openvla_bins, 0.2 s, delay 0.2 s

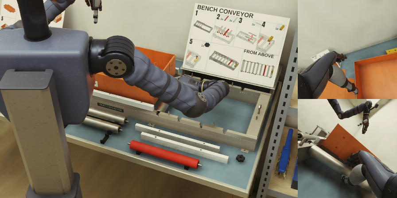R 105 -23 1744, -59 42 68, -70 -70 -17, 38, tips 15 20 124, 21 74 125, 4 73 125, -13 74 121, -28 76 110. L -221 -363 1691, 2 79 62, -3 62 -78, 96, tips 15 12 123, 21 -106 124, 4 -106 125, -13 -107 122, -28 -104 102. Base. Camera 1132, -2 -78 -62

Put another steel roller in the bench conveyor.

133 125 122 128 128 128 101 128 128 128 128 128 128 128 128 128 128 128 128 128 128 128 128 128 128 128 128 128 255 128 128 128 128 128 128 128 128 128 128 128 128 128 128 128 128 128 128
